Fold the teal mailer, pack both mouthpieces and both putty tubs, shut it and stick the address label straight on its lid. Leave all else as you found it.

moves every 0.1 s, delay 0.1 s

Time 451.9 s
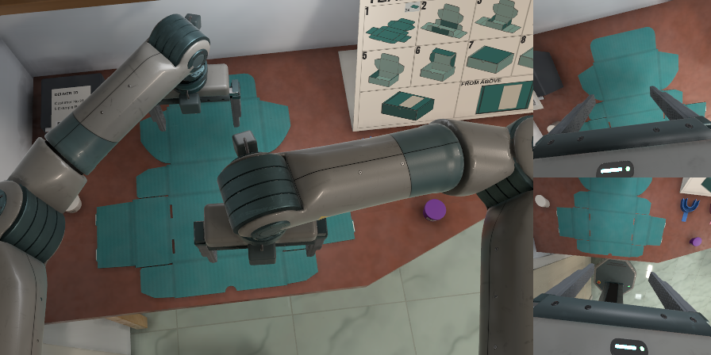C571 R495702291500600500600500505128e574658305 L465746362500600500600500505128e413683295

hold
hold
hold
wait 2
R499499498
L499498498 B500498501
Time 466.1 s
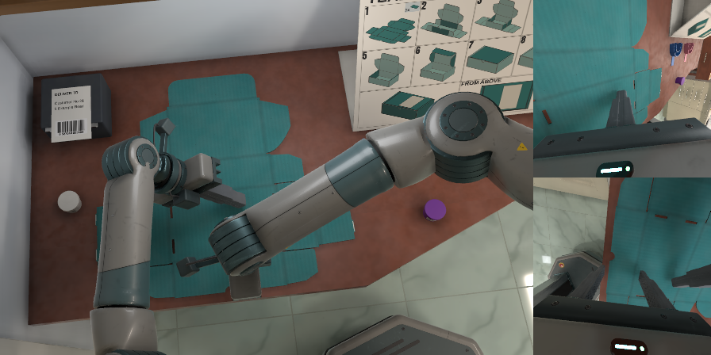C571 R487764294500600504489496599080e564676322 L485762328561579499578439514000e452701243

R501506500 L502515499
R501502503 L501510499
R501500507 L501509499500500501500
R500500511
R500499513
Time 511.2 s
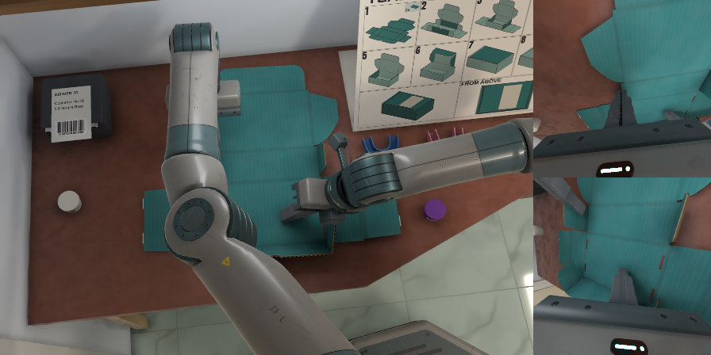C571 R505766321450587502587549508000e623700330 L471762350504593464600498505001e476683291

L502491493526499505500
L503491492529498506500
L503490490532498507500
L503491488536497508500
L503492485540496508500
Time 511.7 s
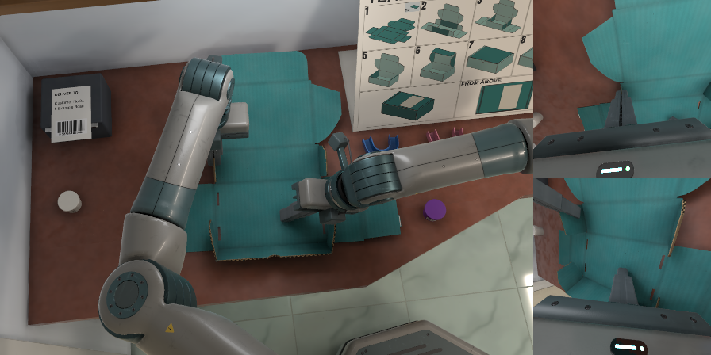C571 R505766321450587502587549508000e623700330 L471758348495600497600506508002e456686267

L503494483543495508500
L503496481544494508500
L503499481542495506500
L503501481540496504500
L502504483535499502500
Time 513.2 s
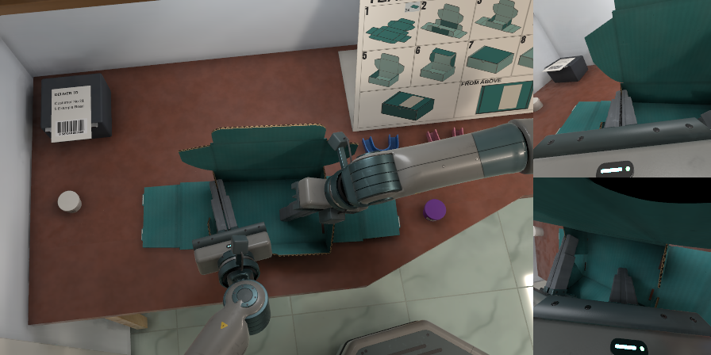C571 R505766322450587502587550508000e623700330 L473755335477537590597500525002e448702205

R502505498
R503489498500500497500
R505470496501500494500
R515447492503500484500
R524432488507497475500
R530440484513482471500
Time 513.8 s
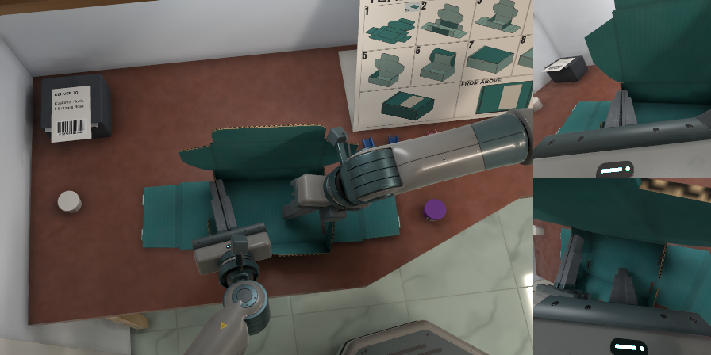C571 R507757321458591504591542508000e621695332 L473755335477537590597500525002e448701205

R530457482516464472532e462437507
R528475484517448476500e471451503
R525486486516439479540
R523492488515435482533 L502505497
R521496488514435483540
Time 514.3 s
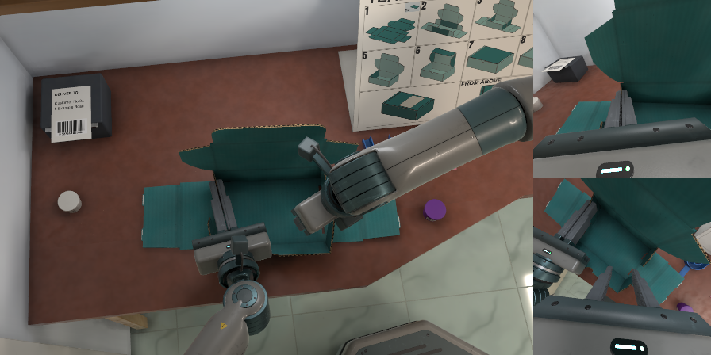C571 R518743315486598512578504562061e608672336 L473755335477537590597500525002e448702205

R520502489514436483532
R518511490514441484540
R513523494511457488500
R508532499508475493500
R504527506
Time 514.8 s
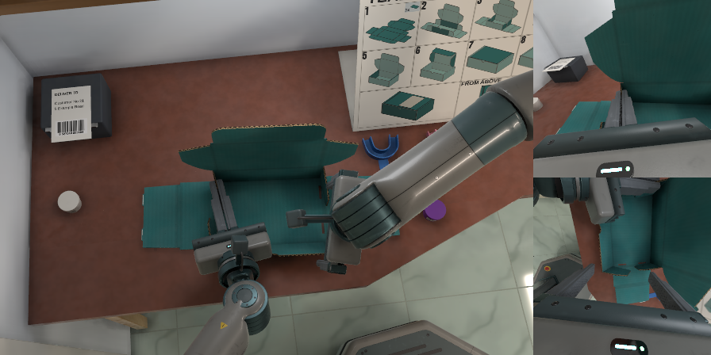C571 R524747311493597522511479597127e603661335 L473755335477537590597500525001e448701205

R502516513500497499500e504512500
R501504520496499500500
R500500523493500500500
R500503518
R500509511
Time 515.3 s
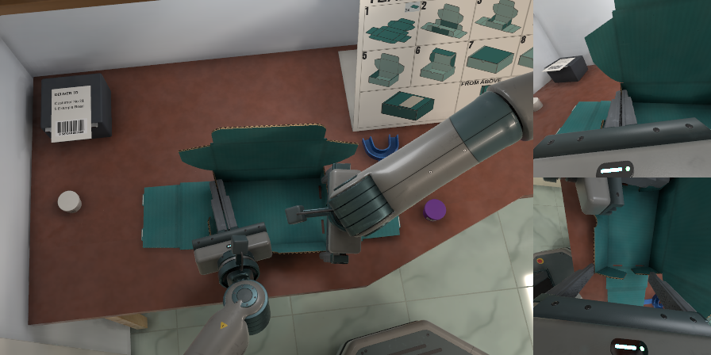C571 R525752317494598519505481598127e604664336 L473755335477537590597500525001e448701205

R500513504
R501514501
R501510502
R502510503499500500494
R502509505
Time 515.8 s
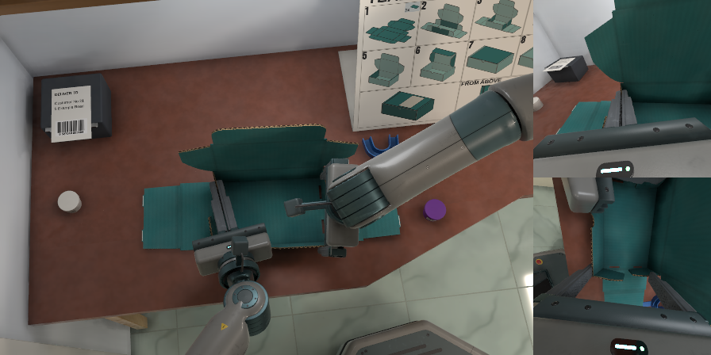C571 R524755319494598519505481598127e605666336 L473755334477537590597500525002e449702205

R502509507497500500486
R502509506
R503509505496500500492
L504503499
L506498499497501500514
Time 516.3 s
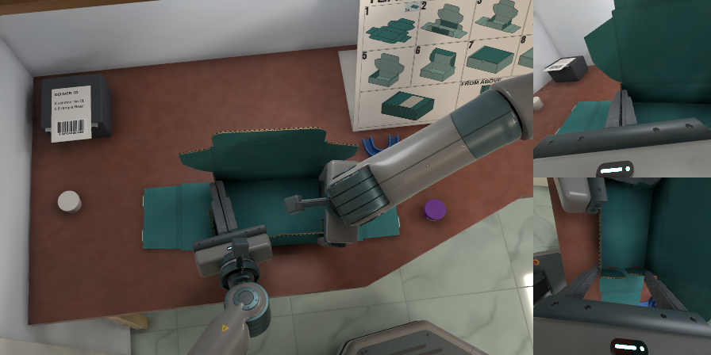C571 R524755321493598520505480598107e605666336 L473756334477536590597500525002e449702205

L507483496497501500508
L503465494496501500500
L495458489490503498500
L487461484482506496503
L481473481476508495500
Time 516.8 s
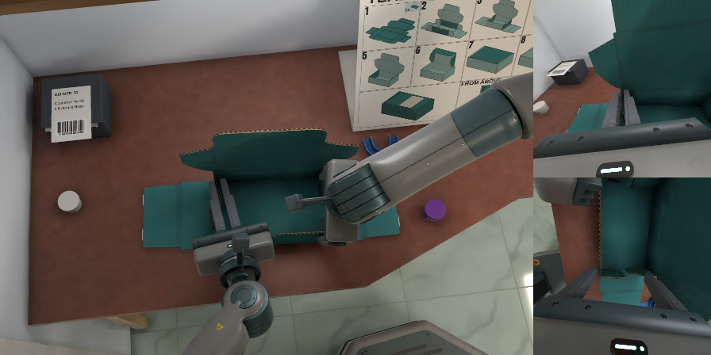C571 R524755322493598520505480598106e606666336 L474747332479543588597500523011e445696205

L479485480473510495500
L478494480473510495504
L478498481473509494500
L477499482473509494500
L477500483472508494507
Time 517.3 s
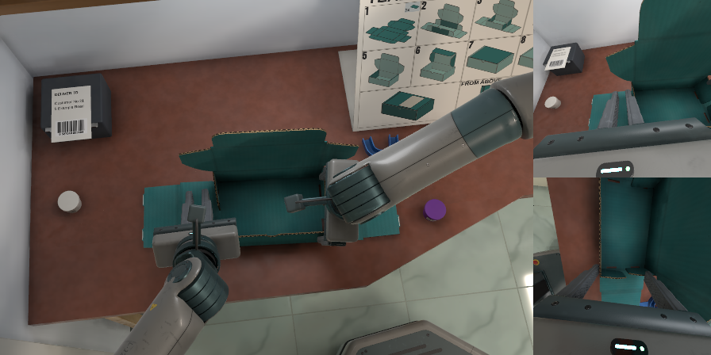C571 R524755322493598520505480598106e606666336 L465742324492572569599500511016e436670205

L475503487469507495500
L473507492464505495528
L470515498460503496500
L468523502458502496529e512528579
L472528502463501497500e515526576
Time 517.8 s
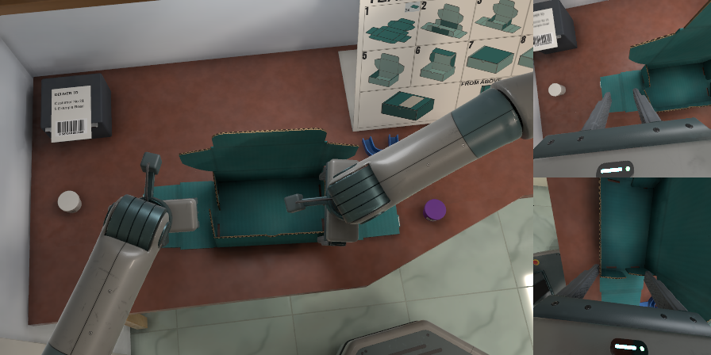C571 R524755322493598520505480598106e606666336 L453745320502595532600497505066e435667214

L478530501472501498500
L486524499482500500500
hold
hold
hold
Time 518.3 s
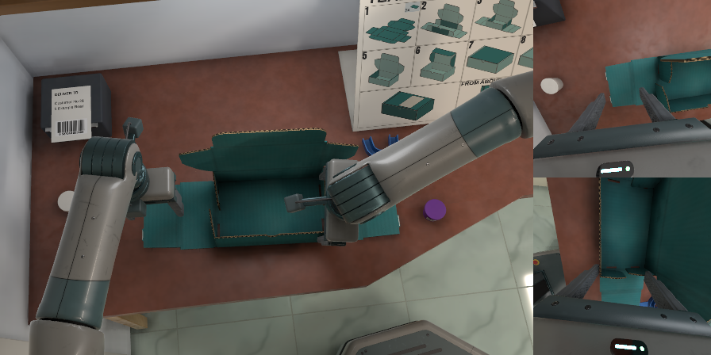C571 R524755322493598520505480598106e606666336 L445754321505600501600495505080e439675236

hold
hold
hold
L501514503
L501526505500501500500
L501533506
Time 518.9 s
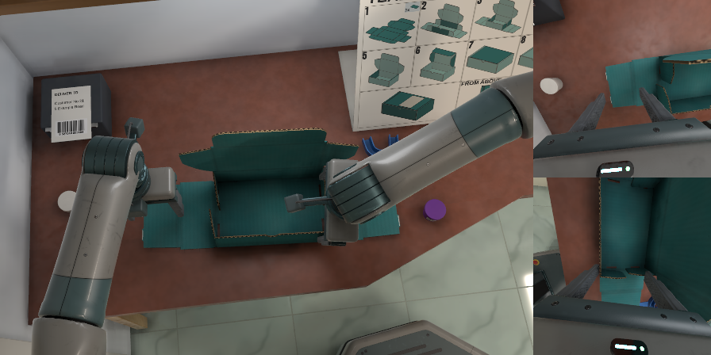C571 R524755322493598520505480598106e606666336 L445756321504600500600496506080e440676237

L501529505
L501523504500501501500
L501519501
L505512501
L507506500
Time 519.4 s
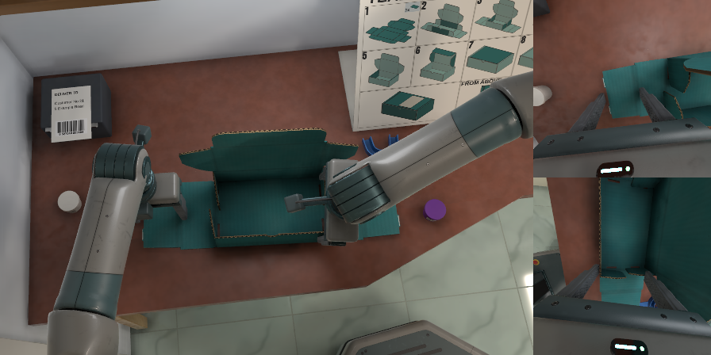C571 R524755322493598520505480598106e606666336 L445767322504600500600496504080e442681240

L510502501
L512501501501500498500
L511498501502500495500
L508494500505501490500
L507490499509501484500
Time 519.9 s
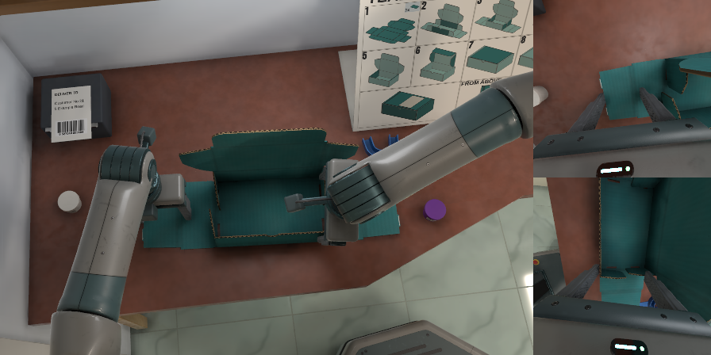C571 R524755322493598520505480598106e606666336 L447767322505600501600495504081e442682239

L507486499512502480500
L508484499515502479500
L509482499516503480500
L513481500513503484500
L517480500509503488500
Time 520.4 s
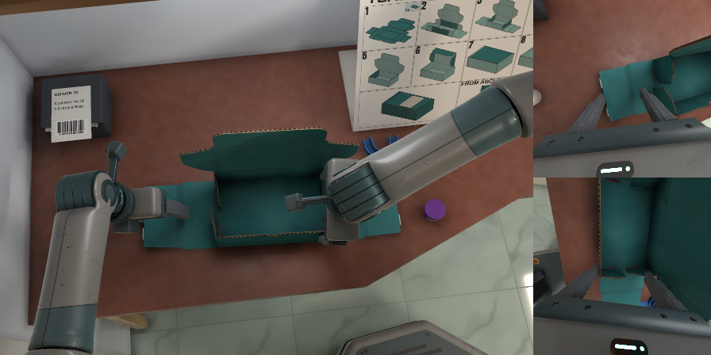C571 R525755322494598520505480598106e606665336 L447762322527595518596472499081e439680229

L522479501503502492500
L528479502
L533481502496501497500e499494507
L532481503495500500494e499493510
L531480503494500503500e500494513
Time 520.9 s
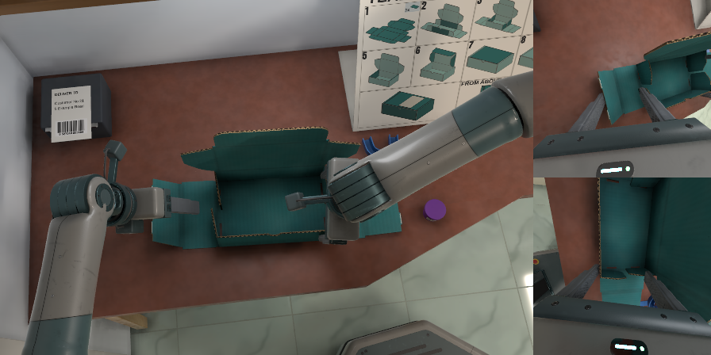C571 R525755322494598520505480598106e606666336 L455754322534592521594466497078e438677225

L531479502493500504495
L532478502493500504500
L528478502494500503494
L505479501497500503500
L477481499499500502495
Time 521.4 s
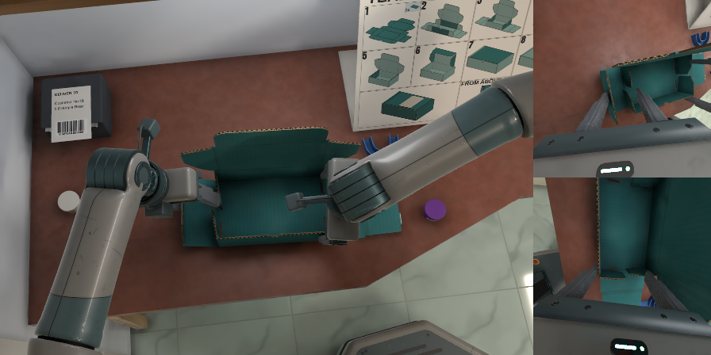C571 R525755322494598520505480598108e606666336 L466746323528595513596471500065e438675230

L452486498502500502500
L440492498503499502480
L442499495505499502500
L449505494506500502487
L455509492507500502500
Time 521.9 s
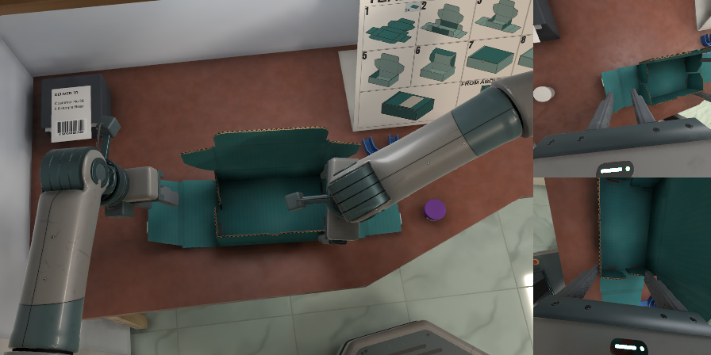C571 R525755322494598520505480598106e606666336 L448742322526595515596474500028e437671228

L459512492508500501488
L470520491511501498500
L482529492515501495485
L495539493517502493500
L501544494517502493500
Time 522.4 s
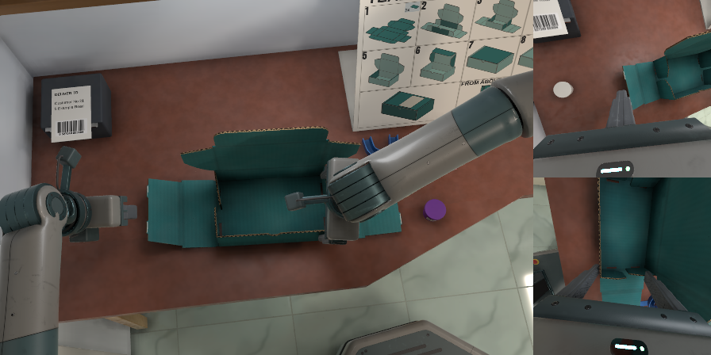C571 R525755322494598520505480598106e606666336 L435750319529592528596472495000e436671220

L503534496512502495500
hold
hold
L501501500
hold
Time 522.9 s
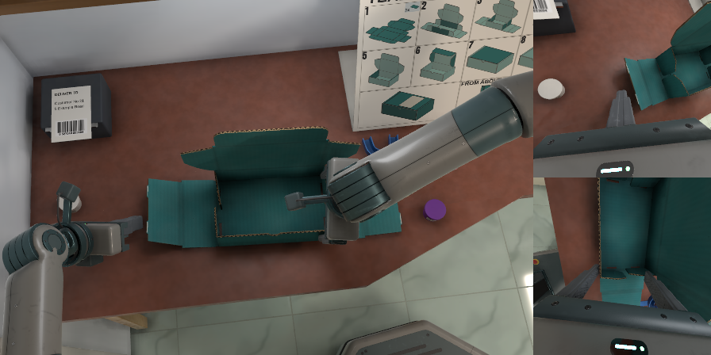C571 R525755322494598520505480598106e606666336 L436760318534585539594467489000e437676214

hold
L517504501500501496500e501503504
L533506502500503491500e503508506
L545502503501505488500e503509506
L547493503501505488500
L546482502
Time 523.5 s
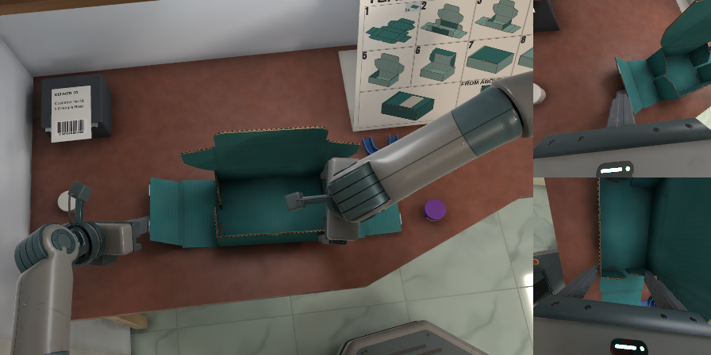C571 R525755322494598520505480598106e606666336 L445761318542582539590460486000e437677215

L544474502
L540473502
L535475501499500501500
L529482502
L525487504500499502530
